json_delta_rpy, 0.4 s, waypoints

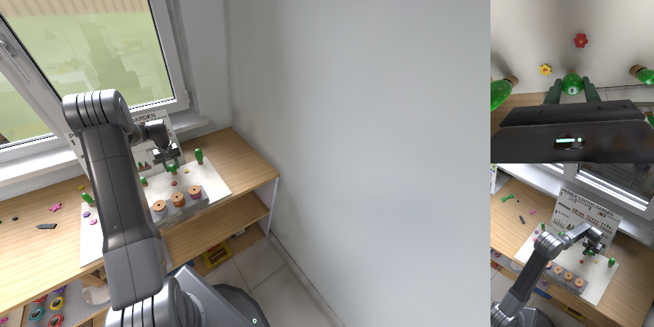R 563 -387 53, 0 0 -100, 38 93 0, 41. Base. Camera -120 -69 702, 43 -59 -69, -81 -59 0

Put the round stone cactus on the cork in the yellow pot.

{"arm": {"position": {"x": 0.2, "y": 0.4, "z": 21.6}, "rotation": {"roll": 0.0, "pitch": -0.2, "yaw": 0.2}, "grip": 0.29}}
